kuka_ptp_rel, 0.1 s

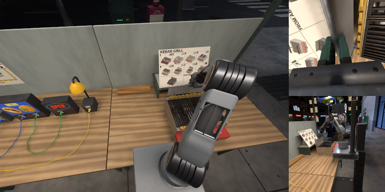R joints 35 29 98 28 33 -146, 534 -273 256, 45 0 -89, -89 0 -45, 12. Torso joints 579. Base. Head -8 50. Camera 17 155 802, 64 -9 -77, -14 -99 0

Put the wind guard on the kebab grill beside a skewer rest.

PTP_REL {A1 -0.02, A2 0.14, A3 0.10, A4 0.17, A5 -0.22, A6 -0.19}
GRIP(0.5)
